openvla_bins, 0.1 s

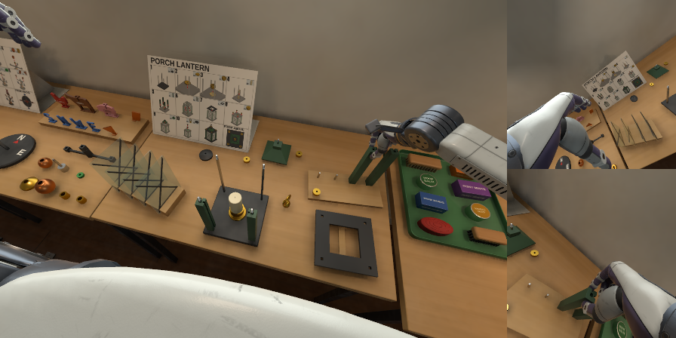R 356 -54 660, 0 57 82, 14 -81 57, 8, tips 15 29 124, 16 60 125, 6 43 72, -10 40 63, -21 39 57. L -398 -175 347, 0 57 82, -24 80 -56, 96, tips 15 12 123, 21 -106 124, 4 -106 125, -13 -107 122, -28 -104 102. Base. Head 14 55. Camera 1453, 0 -57 -82

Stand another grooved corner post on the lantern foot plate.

128 127 126 128 128 128 0 128 128 128 128 128 128 128 128 127 128 128 128 128 128 128 128 128 128 128 128 128 255 128 128 128 128 128 128 128 128 128 128 128 128 128 128 128 128 128 128 128 128
